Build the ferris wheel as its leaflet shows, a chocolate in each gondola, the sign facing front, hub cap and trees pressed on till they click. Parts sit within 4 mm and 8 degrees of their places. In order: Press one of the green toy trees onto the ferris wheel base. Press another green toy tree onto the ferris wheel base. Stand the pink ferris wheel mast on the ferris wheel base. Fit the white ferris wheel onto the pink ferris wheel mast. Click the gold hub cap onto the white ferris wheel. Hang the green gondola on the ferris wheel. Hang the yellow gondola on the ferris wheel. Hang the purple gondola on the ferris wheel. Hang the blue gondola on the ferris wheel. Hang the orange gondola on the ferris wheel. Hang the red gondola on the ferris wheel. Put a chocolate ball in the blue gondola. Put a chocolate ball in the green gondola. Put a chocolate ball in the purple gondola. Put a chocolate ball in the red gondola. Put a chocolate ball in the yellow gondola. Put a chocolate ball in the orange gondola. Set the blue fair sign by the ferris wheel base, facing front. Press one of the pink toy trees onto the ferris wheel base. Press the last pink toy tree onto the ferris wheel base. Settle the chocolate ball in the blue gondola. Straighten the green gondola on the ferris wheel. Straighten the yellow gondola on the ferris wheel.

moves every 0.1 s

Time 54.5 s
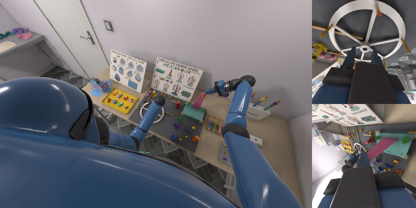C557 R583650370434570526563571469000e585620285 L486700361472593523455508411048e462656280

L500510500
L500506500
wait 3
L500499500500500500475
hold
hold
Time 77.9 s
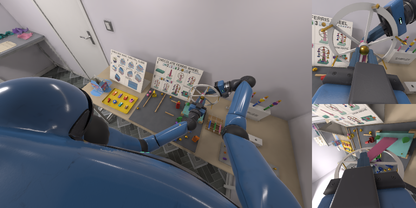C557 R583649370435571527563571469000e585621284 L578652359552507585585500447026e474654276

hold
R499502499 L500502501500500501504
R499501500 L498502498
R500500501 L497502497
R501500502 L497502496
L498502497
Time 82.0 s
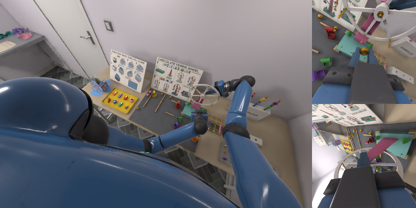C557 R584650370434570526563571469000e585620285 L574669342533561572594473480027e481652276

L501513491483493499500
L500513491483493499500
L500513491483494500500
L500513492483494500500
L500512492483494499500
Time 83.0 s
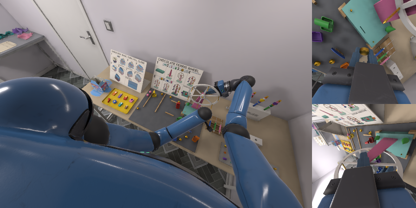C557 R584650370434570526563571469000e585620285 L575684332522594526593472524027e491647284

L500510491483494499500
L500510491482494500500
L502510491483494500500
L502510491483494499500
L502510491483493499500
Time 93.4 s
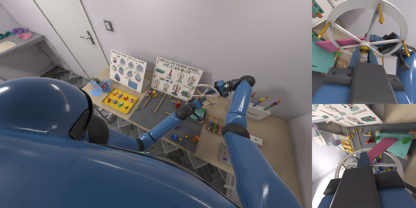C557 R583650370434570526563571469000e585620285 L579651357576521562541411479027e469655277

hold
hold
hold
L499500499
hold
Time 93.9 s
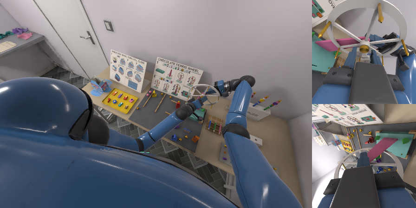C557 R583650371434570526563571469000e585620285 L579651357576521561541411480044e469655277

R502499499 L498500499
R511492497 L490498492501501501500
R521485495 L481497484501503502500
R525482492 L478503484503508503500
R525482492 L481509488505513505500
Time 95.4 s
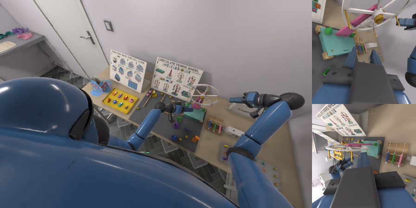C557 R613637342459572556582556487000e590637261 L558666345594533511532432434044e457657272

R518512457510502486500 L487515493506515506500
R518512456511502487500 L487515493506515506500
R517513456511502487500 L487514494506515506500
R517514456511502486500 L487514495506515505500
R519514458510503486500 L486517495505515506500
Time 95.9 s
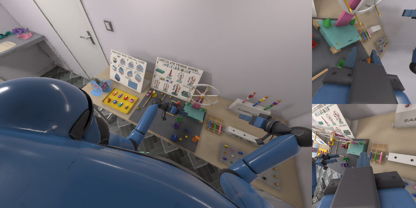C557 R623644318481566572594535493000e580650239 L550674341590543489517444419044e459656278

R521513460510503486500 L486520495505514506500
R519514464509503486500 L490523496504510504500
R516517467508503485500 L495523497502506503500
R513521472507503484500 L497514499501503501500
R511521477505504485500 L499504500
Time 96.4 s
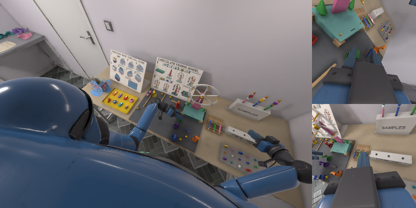C557 R633654298503555583599508492000e564656225 L545685339584549477506450414044e461656281

R507513487502503491500
R502504496
R500501500
hold
hold
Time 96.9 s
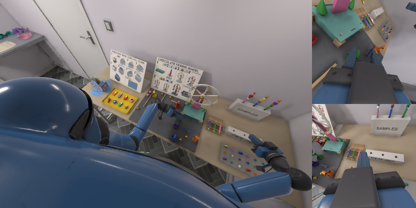C557 R635657295509553584599500489000e559656223 L546685339584549477506450414044e461656281

hold
L500508504500499501490
L501516508500498501500
L501516505500498500500
L500512500
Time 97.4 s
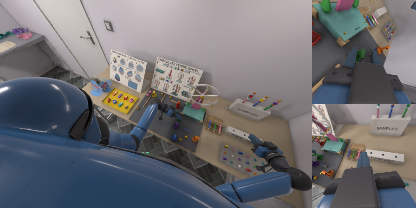C557 R635657295509553584599500489000e560657223 L546691341584550478508450414044e461655282

L500510496
L500508494
hold
L500501499
hold
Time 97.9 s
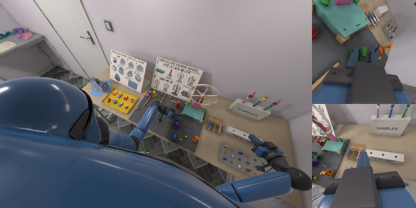C557 R635657295509553584599500489000e560656223 L546694340584550479508450414034e461656281

hold
L500499500500500500478
hold
hold
hold
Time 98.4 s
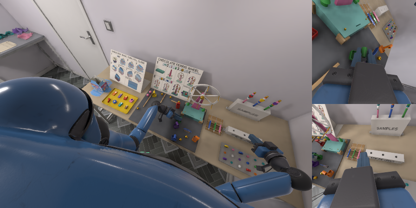C557 R635657295509553584599500489000e560657223 L546694340584550479508450414016e461656281

hold
hold
L500499500500500500494
L500495499
L499489499
L499481500
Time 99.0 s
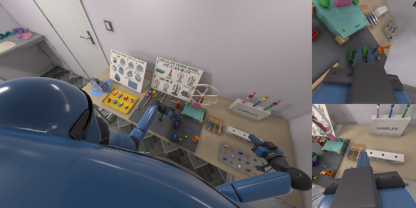C557 R635657295509553584599500489000e560657223 L546691339584550479508450414015e460656281

L500478500
L501486500
hold
L500499500
hold
hold
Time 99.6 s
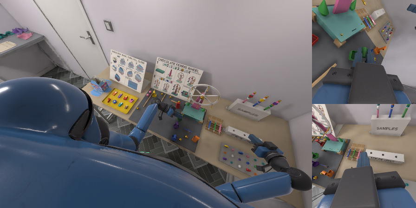C557 R635657295509553584599500489000e560656223 L546685339584550479508450414015e460656280

hold
L507498501500492500500
L515495503500485500500
L516494502501483500500
L515495502501482500500
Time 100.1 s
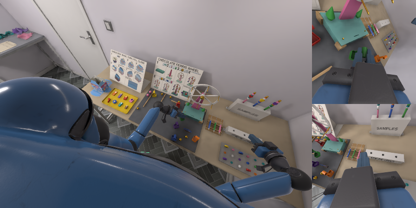C557 R635657295509553584599500489000e560656223 L552684341586551497527450417015e459656275

L515494502500482499500
L515494502500482499500
L515494503500482500500
L514494503500483500500
L514494502500483500500
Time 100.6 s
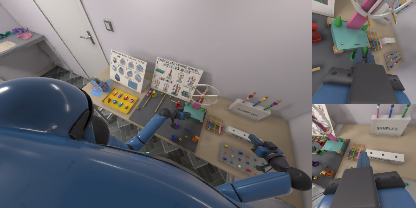C557 R635657295509553584599500489000e560656223 L560681342582550526553450431015e456657270

L514495502500482500500
L515495502501482500500
L515494503500483500500
L515493503500483500500
L515493505500483500500
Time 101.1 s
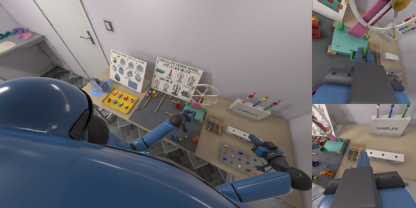C557 R635657295509553584599500489000e560657223 L569677344569550552572451452015e459657271

L514494511500486500500
L513495516500491500500
L508498512500496500500
hold
hold
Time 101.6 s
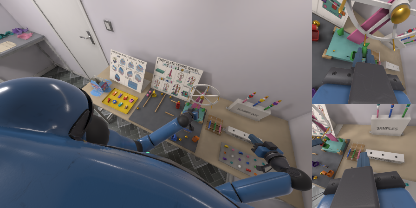C558 R635657295509553584599500489000e559656223 L573676349562550560578451461015e467656274

hold
L499500500501500505500
L499501500502501509500
L499501500502501506500
L500500500
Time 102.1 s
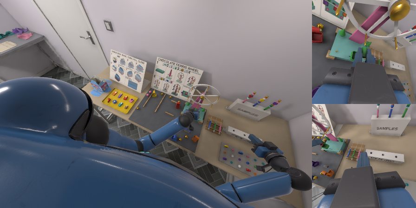C557 R635657295509553584599500489000e559656223 L573676349559554561581458459015e468655275

L500500500500500501500
hold
hold
L501500503
L503500506
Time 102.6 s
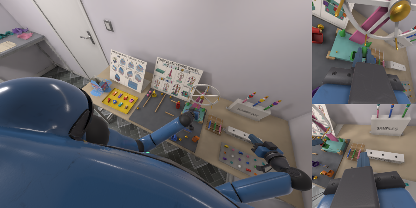C557 R635657295509553584599500489000e560657223 L573676350558554561581459459015e469655276

L505500509
L505500510
L503499506
hold
hold
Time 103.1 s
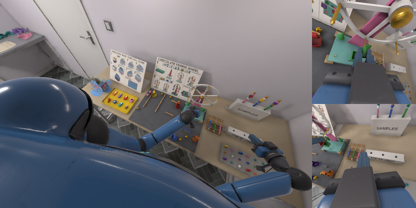C557 R635657295509553584599500489000e559656223 L575676353558554561581459459015e472654277

L503500506
L507500513
L508500515
L507500513501500499500
L504500510
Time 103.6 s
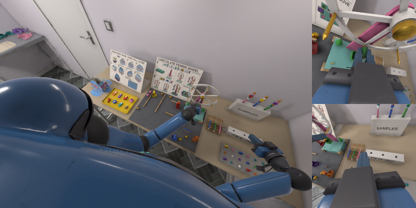C558 R635657295509553584599500489000e559656223 L578677359559553561581458459015e476653281

L502500507500500500500
L501500503
L500500501
hold
hold
L500501500500500500519
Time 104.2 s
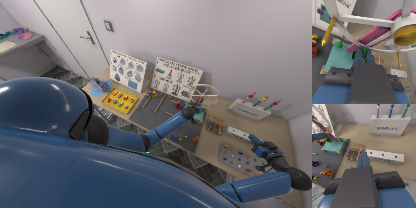C557 R635657295509553584599500489000e559656223 L579677361559553561581458458015e477653282

hold
hold
hold
hold
hold
L499497498
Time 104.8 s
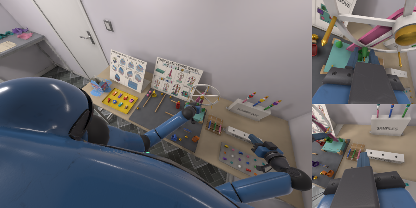C557 R635657295509553584599500489000e559656223 L579677361559554561581459459034e477653282

L490491491
L478486484499500501500
L466490487495498504500
L456498494490497507500
L452504501488496508500
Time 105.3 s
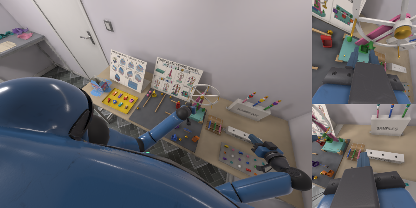C557 R635657295509553584599500489000e560657223 L564673355554561558584460464034e468655277

L451507507487495509500
L453507513487495510500
L455505518488495509500
L456503523488496509500
L457503527488496508500
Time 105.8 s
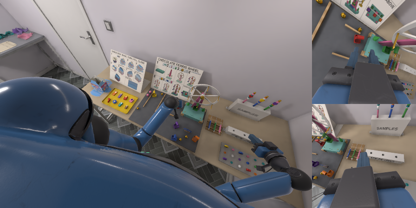C557 R635657295509553584599500489000e560657223 L539676363538581544593468480034e466655281

L457503529489496508500
L456503529490496508500
L457502529489496508500
L458501530489496508500
L460501532489496508500
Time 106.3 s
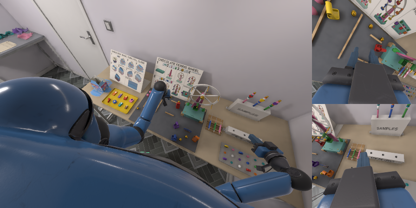C557 R635657295509553584599500489000e560656223 L515678379523593528597478492034e468651295

L462501534489496509500
L465500535489495509500
L468500536489495509500
L472502538488496509500
L477506537489496508500
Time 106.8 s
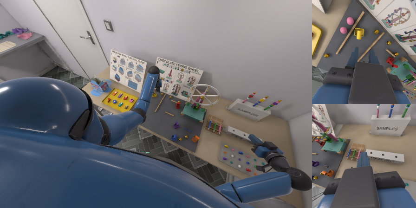C557 R635657295509553584599500489000e560657223 L496679399505600507600494503034e470638320

L486514525493497506500
L494520511
L498514503500500501500
L500504500
hold
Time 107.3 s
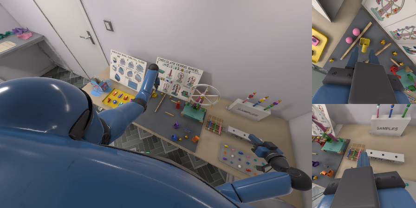C557 R635657295509553584599500489000e560656223 L492685406500600500600500506034e471631329

hold
hold
hold
L500500501
hold
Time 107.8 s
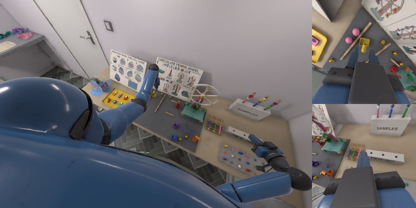C557 R635657295509553584599500489000e560656223 L492686406500600500600500506034e471631329

hold
hold
L501511501
L501521501
L500521499
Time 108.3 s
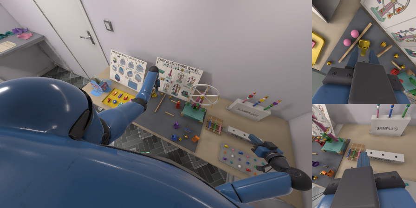C557 R635657295509553584599500489000e560656223 L492691406500600500600500506034e471630329

L500515499
L500508499
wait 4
L500500500500500500478
hold
hold
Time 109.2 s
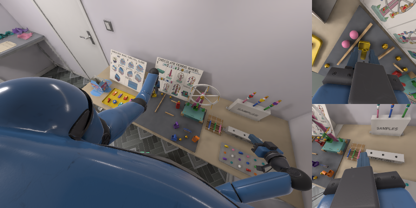C557 R635657295509553584599500489000e560656223 L492695406500600500600500506034e471630329

hold
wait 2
L500500500500500500493
hold
L500499500
L500494499500500500504
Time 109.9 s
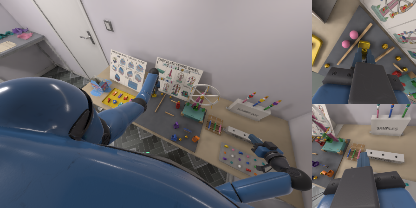C557 R635657295509553584599500489000e560657223 L492695406500600500600500506016e471630329

L500489499
L500492500
L500497500
hold
hold
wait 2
